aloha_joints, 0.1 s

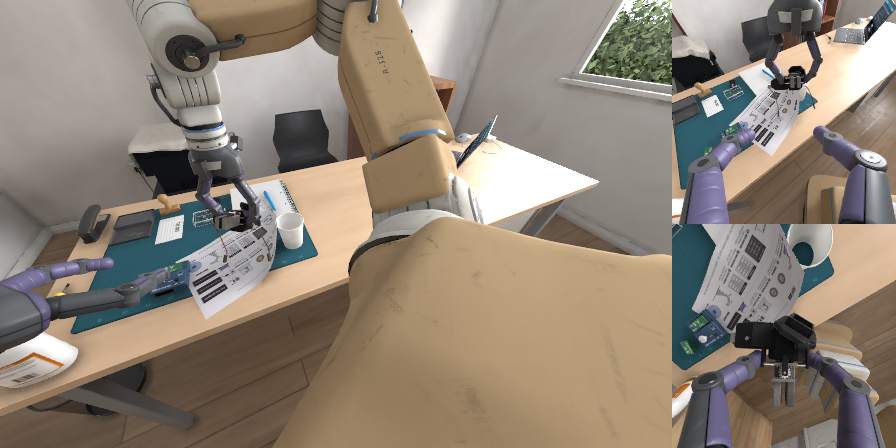R joints -32 142 45 105 -71 40 -43, 379 -329 235, -1 5 -100, -99 -17 0, 45, tips 0 -30 146, 0 31 146. L joints 136 4 -122 105 -1 4 -142, 373 -144 293, 15 -81 -57, -99 -17 -2, 67, tips 0 42 145, 0 -42 146. Torso joints 395. Camera 63 -80 530, 27 -69 -67, -93 -36 0
[2.370, 0.063, -2.132, 1.834, -0.023, 0.065, -2.480, 0.53, 0.000, 0.042, 0.145, 0.000, -0.042, 0.146, -0.553, 2.476, 0.786, 1.839, -1.246, 0.691, -0.742, 0.35, 0.000, -0.030, 0.146, 0.000, 0.031, 0.146, 0.395]

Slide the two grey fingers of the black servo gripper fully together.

[2.426, 0.210, -2.158, 1.928, -0.019, 0.132, -2.519, 0.54, 0.000, 0.042, 0.146, 0.000, -0.042, 0.146, -0.466, 2.431, 0.665, 1.807, -1.306, 0.688, -0.907, 0.24, 0.000, 0.004, 0.131, 0.000, -0.017, 0.122, 0.395]
